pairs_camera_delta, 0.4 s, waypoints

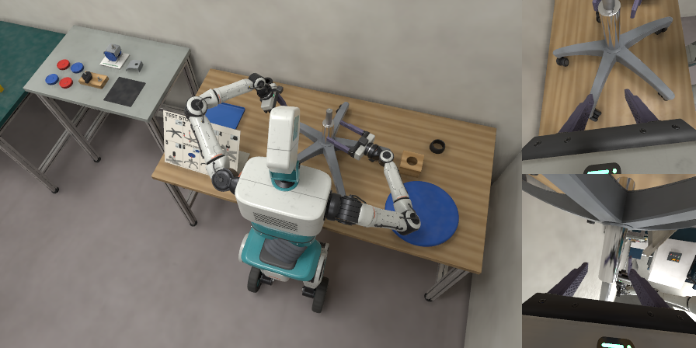R 345 -197 1860, -78 -50 38, -62 72 -32, 98. L 114 -276 1921, 51 47 72, -21 88 -42, 74. Base. Camera 1806, -9 -49 -87

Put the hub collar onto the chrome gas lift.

R: position x=+74 y=+9 z=-13 rotation rx=+8.0 ry=+21.4 rz=-9.2 | L: position x=+0 y=+0 z=+0
